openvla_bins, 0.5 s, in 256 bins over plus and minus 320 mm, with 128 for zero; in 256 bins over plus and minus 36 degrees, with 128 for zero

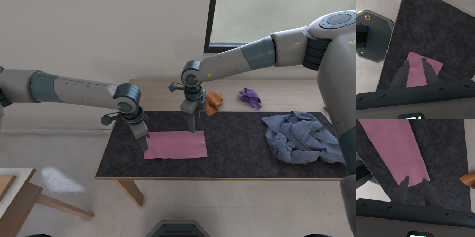R 74 36 674, 10 71 69, 51 -64 58, 38. L -150 109 634, 0 65 76, -51 -65 56, 38. Base. Head 0 49. Camera 639, 0 -66 -75

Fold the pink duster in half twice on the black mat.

105 124 132 119 185 174 76 129 130 127 126 82 71 76 128 128 128 128 128
